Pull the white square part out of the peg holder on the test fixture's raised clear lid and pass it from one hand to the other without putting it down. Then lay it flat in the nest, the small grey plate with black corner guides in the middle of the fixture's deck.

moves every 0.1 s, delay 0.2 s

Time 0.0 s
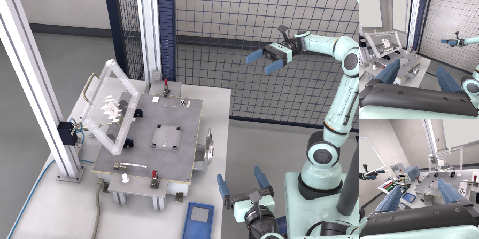C547 R570696506416509447449518584094e643666470 L539694385478515596597498522094e625669322

hold
R500497500 L500497500
R499489500e499490500 L499489500e499489503
R498479500500500501500e497480500 L498479500500500501500e499479505
R497470500e496472499 L497470500e499471506
R496468501e495470498 L496468501e499470505
R498470500e494471498 L498470501e500472505
R501475500e493473498 L501475500e501475505
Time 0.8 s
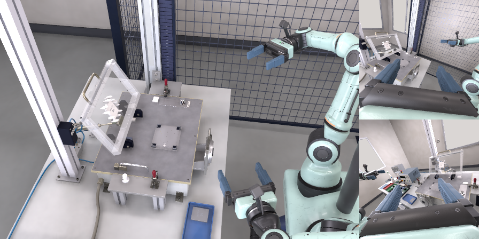C547 R569689506416508447449518584094e642659470 L538687385478515596597499522094e624661324

R503485500500500499500e492478499 L503486499500500499500e501480506
R502494500 L502495500
hold
hold
hold
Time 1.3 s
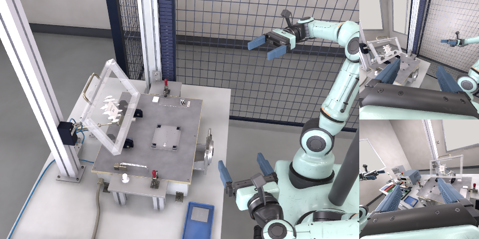C547 R569681506416509447449518584094e640651469 L538679385478515596597498522094e625654326

hold
L498499500
R494501499
R485504496503500499500
R472507492505501499500
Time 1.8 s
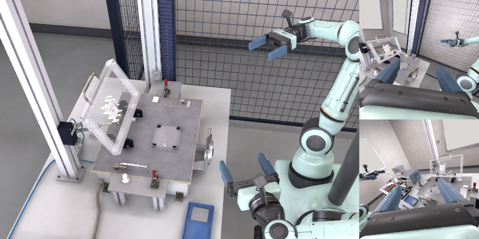C547 R570681506416509447449518584094e640651469 L539679385478515596597498522094e625654326

R455510488509502498500
R443513485511502497500
R436515483513502496500
R435516482514503496500
R435516483515503496500
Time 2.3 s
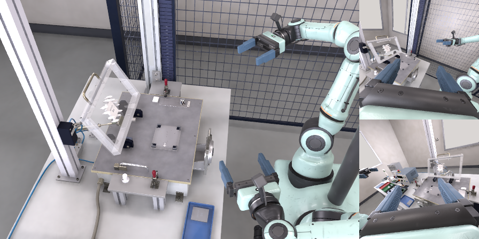C547 R555685502415517450451511586094e638651469 L539679385478515596597498522094e625654326

R435516483516503496500
R434516483516503496500
R433517483517504496500
R434517484517504496500
R435517484517504496487
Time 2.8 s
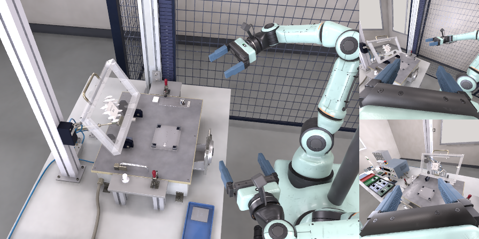C547 R527692495415532458454495589094e629650472 L539679385478515596597498522094e625654326

R435516485517503496500
R434516485517503496475
R434517485517503496500
R434518485516504496487
R434518485516504496500
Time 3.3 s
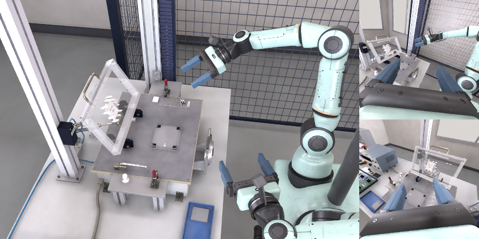C547 R500699488416546471457476587069e613651476 L539679385478515596597498522094e625654326

R434518485516503497488
R434518486515503497500
R434519486515503497500
R435521487514503497500
R436522488513503497500
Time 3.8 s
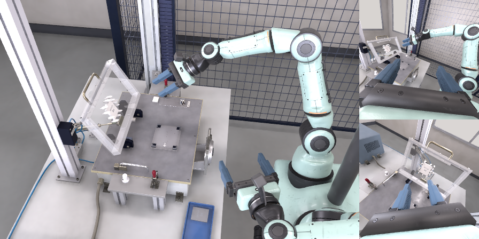C547 R474707482418555485458460581044e590656475 L539679385478515596597498522094e625654326

R440523489510502498500
R447522491
R458520494504501500500
R470516497
R483510499
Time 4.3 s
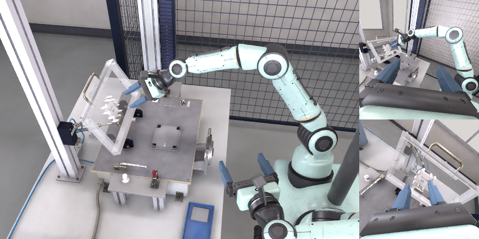C547 R449716477420560496459450576044e567666466 L539679384478515596597498522094e625654326

R492505500
hold
hold
hold
R490503500
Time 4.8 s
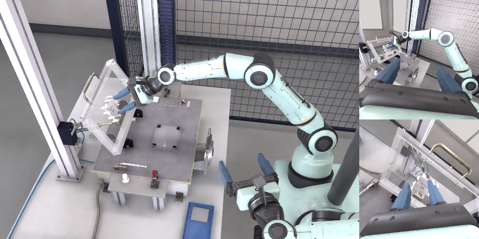C547 R443719477420559497459449576044e562670465 L539679385478515596597498522094e625654326

R481507499
R473512499499500500500
R471515499
R474515499
R479514500500500501500
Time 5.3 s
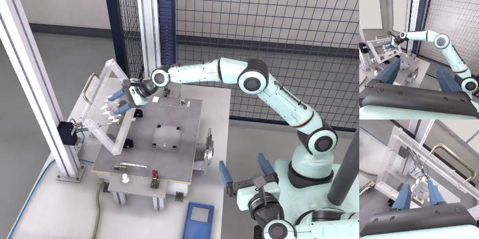C547 R436722476420560497459449576044e555677463 L539679385478515596597498522094e625654326

R486511500
R491509499
R496506500
R499505500
R501503500
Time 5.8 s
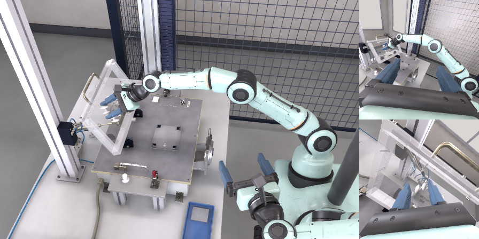C547 R429727476419559497460449576044e550685463 L539679385478515596597498522094e625654326

hold
hold
hold
R506500501499496496500
R511498502500492494500
R514496503501489493500
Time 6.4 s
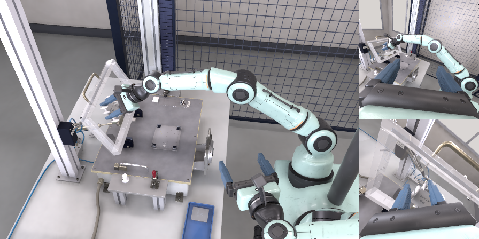C547 R430727476419558497460448576045e550685463 L539679385478515596597498522094e625654326

R515497504504487494500
R514499504507486495500
R513500504511485495500
R512500505515485495500
R511500505518486495500
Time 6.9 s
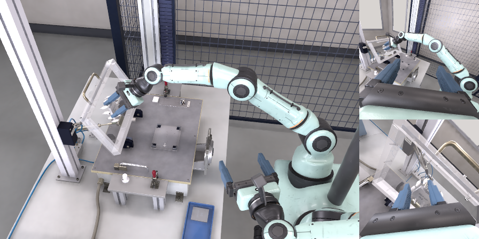C547 R435726477425565487444449565044e552685468 L539679385478515596597498522094e625654326

R509502506520488495500
R507503505521490495500
R505504505521491495500
R504505505521491495500
R503506505521490496500
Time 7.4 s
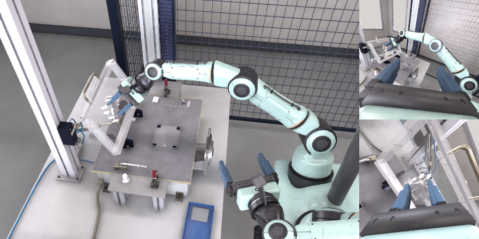C547 R439727480432573493430439538044e551684466 L539679385478515596597498522094e625654326

R504507505520490496492
R507509503514493497500
R511511500508497498461
R510507499
hold
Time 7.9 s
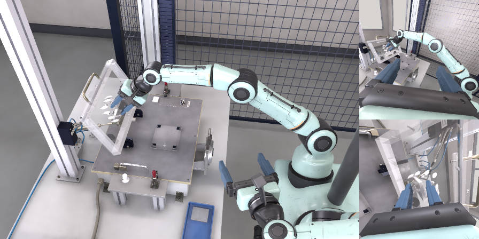C547 R441730481437577505424437512021e552682462 L539679385478515596597498522094e625654326

R503501500
hold
hold
hold
R507492499 L496504505499501500500
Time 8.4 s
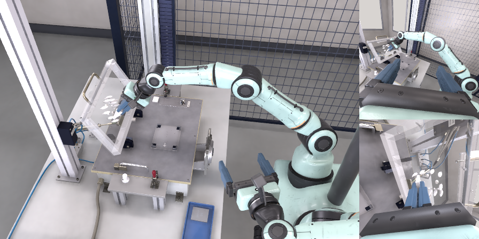C547 R443731481436577506424436511007e553679462 L539679385478515596597498522094e625654326

R513484497499500499500 L491509510499501501500
R518478495495501497500 L485515517498502502500
R521477493491503494500 L481519522497502502500
R526480490484507490500 L478522525496503502500
R531483486479509486500 L476524527495503502500
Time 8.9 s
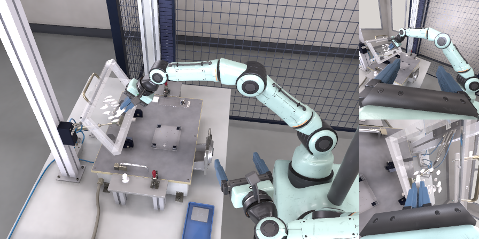C547 R448725480439579503422439515007e557675462 L535683389480517597598500520094e618652326

R536487483474511483500 L476526527495503503500
R538492480472512481500 L476526528495503503500
R538497479471513480500 L476525528495504504500
R537500479471513480500 L476525528495504503500
R535502479471514480500 L476525528495504503500
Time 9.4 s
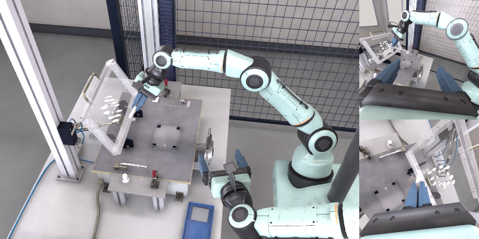C547 R462720473457589482416468544007e560672465 L525693400484523596599505515094e601650329

R534504479472514479500 L476525529495503503500
R533505479472514479500 L477525529494503504500
R532505480472514478500 L478525530495503504480
R531505480472514478500 L478525530495504504500
R530504480472514478500 L479525531495504503500
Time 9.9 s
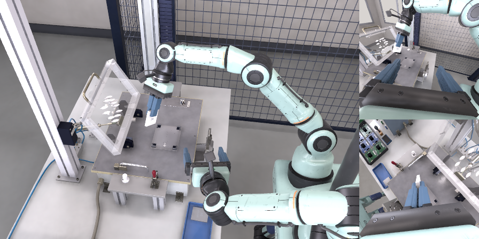C547 R476722464477585453425514564007e562673470 L515704412488529595599511509085e584651335

R530505480473514478500 L480524532495503503500
R529504480473513478500 L482524533495503503500
R529504481473513478500 L485522533496503503500
R529504481474514478500 L487521532496503502500
R529504481475513479500 L490517528497502502500
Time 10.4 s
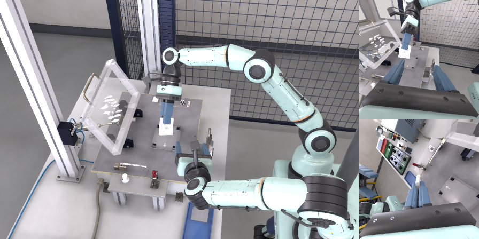C547 R489724456489567426450560562007e565672475 L507714426492535593599516503074e570654344

R528504482476512480500 L493514524
R524503485480510483500 L495510519499500501500
R519503488484508486500 L497508515
R511501492491505491500 L498504510
R506501496
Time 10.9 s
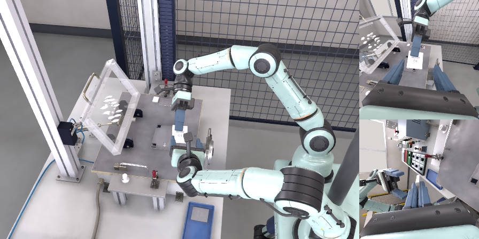C547 R500725449490543410480587544007e570670479 L504720436493538592598517500074e562657349

hold
hold
hold
L500504509500499499500
L500508518501497499500
L499510524501497498500
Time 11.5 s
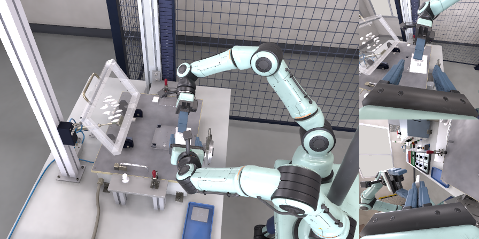C547 R501725448490540409484590541007e570669479 L503720437493538592598517500074e562658350

L499510523501497499490
L498508518
L499506514500499500500
L500503509
hold
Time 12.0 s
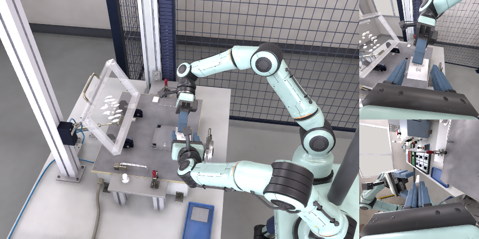C547 R501725448490540409484590541007e570669479 L503724445490537592599516504064e558660354

hold
L500501500500500500460
L500501500500500500460
L500501500500500500460
L500500500500500500490
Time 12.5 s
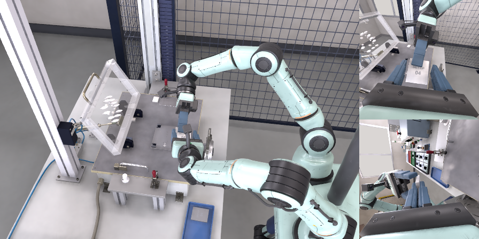C547 R501725448490540409484590541007e570669479 L503724447490537592599516504052e558660355

L500500500500500500490
L500500500500500500490
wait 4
R500500500499500500527
hold
hold
hold
R502497506
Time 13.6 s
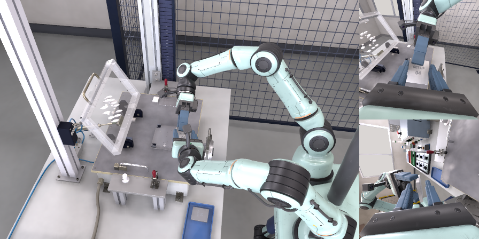C547 R501725448490540409484590541034e570669479 L503724447490537592599516504052e558660355

R505492517
R515487525 L497501505498501499500
R528484527 L491504516496501499500
R540486518 L484510530492503497500
R547490505 L477518542487504496500
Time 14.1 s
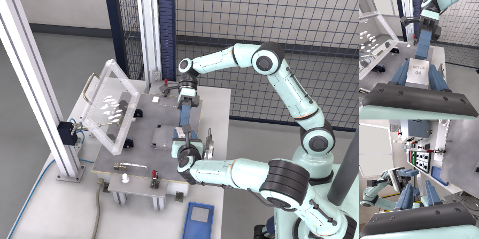C547 R505722455490540409484590541034e574668481 L502725449491539592599515503052e557661357

R546495494 L473526549484505495500
R539498489 L471534550482506495500
R528500489 L474542547481506495500
L477549543481506495500
L483553536482505496500
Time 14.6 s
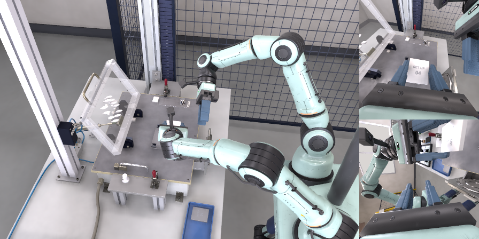C547 R522719454490539409484590541034e587659481 L491736467502558581599508493052e547673380

R502500499 L489554527485504496500
L495549518489503497500
L497539510
L499528505
L499519502
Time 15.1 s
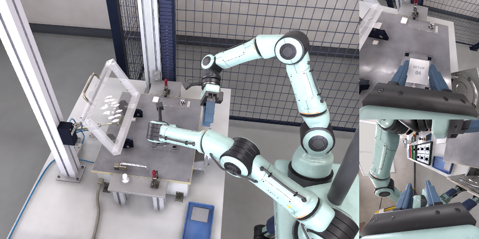C547 R524720453490539409484590541034e589659481 L487756478510573568599500486052e541695398

L500512501
hold
hold
hold
L500501500500500500516
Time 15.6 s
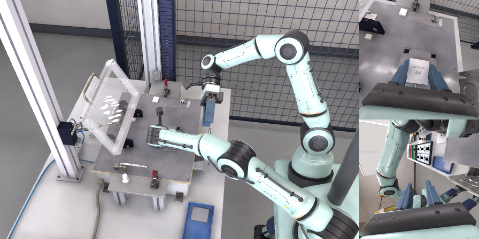C547 R524719453490539409484590541034e589659481 L486761479510573568599500486052e541698399

hold
hold
hold
L500495499
L500486497
L499475492
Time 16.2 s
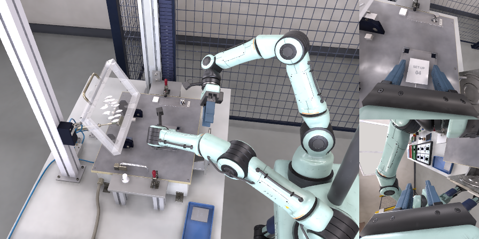C547 R524720453490539409484590541034e589659481 L486762479510573568599500486068e541698399

L498464485
L496458478
L496455473
L496459471e506475484
L496464472e506479485
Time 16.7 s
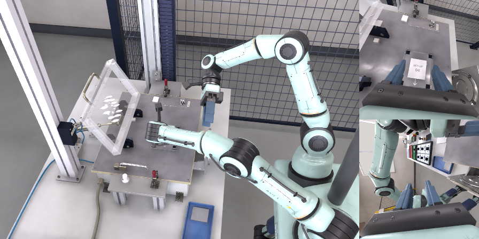C547 R524719453490539409484590541034e589659481 L486749474509573568599500486068e542689394

L497474479e504486489
L498485488
L499494495
hold
hold
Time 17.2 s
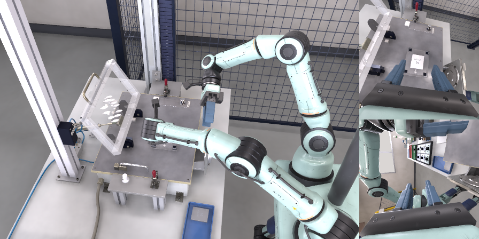C547 R524719453490539409484590541034e589659480 L485737465509573568599500486068e544683390

hold
R500500500
hold
hold
hold
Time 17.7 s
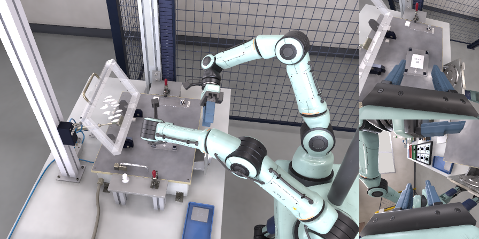C547 R524719453490539409484590541034e589659480 L484737465510573568599500486068e544683390

hold
hold
hold
